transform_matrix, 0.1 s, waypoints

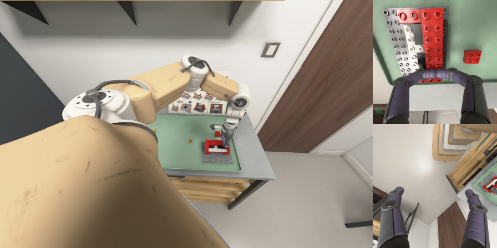R 281 -201 419, 0 0 -100, 0 100 0, 126, tips 0 -74 146, 0 74 147. L 443 299 51, 1 0 -100, 57 82 1, 0, tips 0 9 124, 0 -3 124. Base. Head 58 46. Camera 57 68 615, 37 59 -72, 84 -54 0
right matrix: -1.000 0.001 -0.002 0.281 0.001 1.000 0.001 -0.201 0.002 0.001 -1.000 0.419; gripper: 0.126; thumb: 0.000 -0.074 0.146; index: 0.000 0.074 0.147
left matrix: -0.822 0.569 0.012 0.443 0.569 0.822 0.004 0.299 -0.008 0.010 -1.000 0.051; gripper: 0.000; thumb: 0.000 0.009 0.124; index: 0.000 -0.003 0.124
base: 0.000 0.000 0.000
head: 1.006 0.800

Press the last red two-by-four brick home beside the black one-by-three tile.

right matrix: -1.000 0.000 -0.002 0.281 0.000 1.000 0.000 -0.201 0.002 0.000 -1.000 0.420
left matrix: -0.822 0.570 0.002 0.440 0.570 0.822 -0.003 0.297 -0.003 -0.001 -1.000 0.041; thumb: 0.000 0.007 0.127; index: 0.000 -0.001 0.126
